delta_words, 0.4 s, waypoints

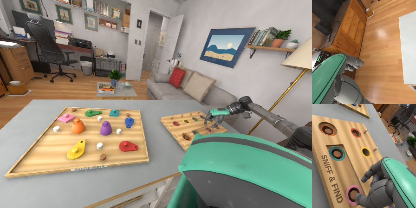R 422 351 508, 0 100 1, -92 0 39, 15, tips 15 26 124, 15 68 126, 6 43 73, -10 40 65, -21 39 59. L -391 29 -84, 0 100 0, 81 0 -58, 96, tips 15 12 123, 21 -106 124, 4 -106 125, -13 -107 122, -28 -104 102. Base. Head -55 20. Camera 414, 10 47 87, 98 -21 0

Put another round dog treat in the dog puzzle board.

R left 147 up 14 away 6 ccw 11 open 1t500500500i500500500m500500501r500501500l500500500 L right 0 B500500500
